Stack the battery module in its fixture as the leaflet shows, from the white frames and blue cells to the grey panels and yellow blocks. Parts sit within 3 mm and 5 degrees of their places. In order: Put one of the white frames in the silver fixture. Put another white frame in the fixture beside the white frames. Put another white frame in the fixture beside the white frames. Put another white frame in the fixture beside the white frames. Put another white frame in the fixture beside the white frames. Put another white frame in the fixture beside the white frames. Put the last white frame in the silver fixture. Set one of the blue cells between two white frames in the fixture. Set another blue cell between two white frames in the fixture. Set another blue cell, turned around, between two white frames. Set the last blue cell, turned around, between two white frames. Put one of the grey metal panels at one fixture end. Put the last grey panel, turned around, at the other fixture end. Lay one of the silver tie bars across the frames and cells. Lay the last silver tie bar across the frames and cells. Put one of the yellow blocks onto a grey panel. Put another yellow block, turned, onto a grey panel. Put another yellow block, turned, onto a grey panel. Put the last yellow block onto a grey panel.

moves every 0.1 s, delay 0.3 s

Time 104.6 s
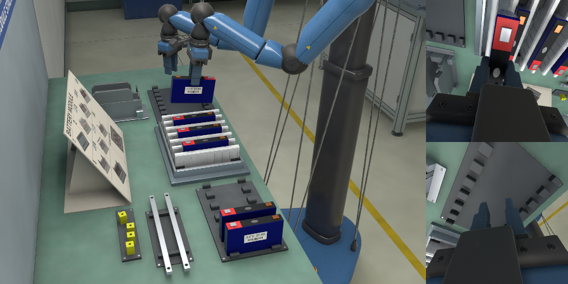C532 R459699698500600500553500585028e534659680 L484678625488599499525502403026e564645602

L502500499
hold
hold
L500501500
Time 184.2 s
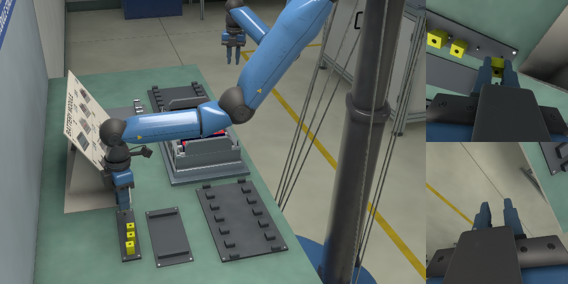C532 R522699721500600500402500519024e567659658 L439713514499600499454500589019e519648529

L508491553501503500500
L507491553500503500500
L507491553500503499500
L507490553501503499500
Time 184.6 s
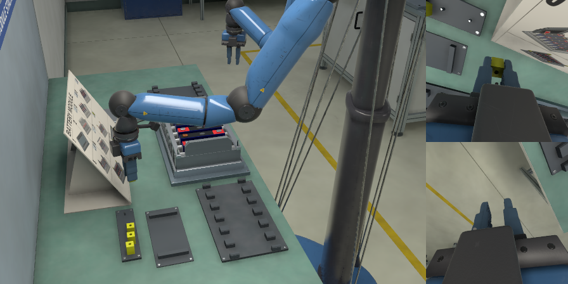C532 R522699721500600500402500519024e567659658 L442706537499600500458500591019e523650538

L507490553501503500500
L507491554500503500500
L507491553500503500500
L507490553501504500500
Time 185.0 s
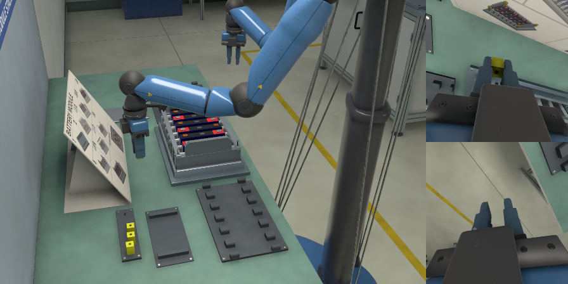C532 R522699721500600500402500519024e567659658 L445702558500600500462500592019e523650544

L507490553501504500500
L508490553501503500500
L507490552500503500500
L507490552500503500500
